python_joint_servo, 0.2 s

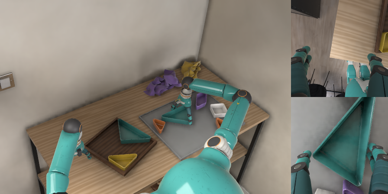R joints 89 104 -65 99 102 -81 27, 472 -473 43, 0 0 -100, 99 -15 0, 126, tips 0 -75 146, 12 74 147, -12 74 147. L joints 126 86 -70 106 -68 104 -38, 468 275 210, 0 0 -100, 0 -100 0, 126, tips 0 75 145, 12 -74 147, -12 -74 147. Torso joints 356. Base. Camera -380 828 1469, 50 -57 -65, -71 -70 7
right.servo_j([1.552, 1.811, -1.142, 1.723, 1.784, -1.409, 0.474])
right.gripper.move(0.126)
right.move_thumb(0.000, -0.075, 0.146)
right.move_index(0.012, 0.074, 0.147)
right.move_middle(-0.012, 0.074, 0.147)
left.servo_j([2.203, 1.504, -1.215, 1.857, -1.187, 1.820, -0.655])
left.gripper.move(0.126)
left.move_thumb(0.000, 0.075, 0.145)
left.move_index(0.012, -0.074, 0.147)
left.move_middle(-0.012, -0.074, 0.147)
torso.move(0.356)
base.move(0.000, 0.000, 0.000)

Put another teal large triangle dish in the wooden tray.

right.gripper.move(0.122)
right.move_thumb(0.000, -0.070, 0.146)
right.move_index(0.012, 0.069, 0.147)
right.move_middle(-0.012, 0.069, 0.147)
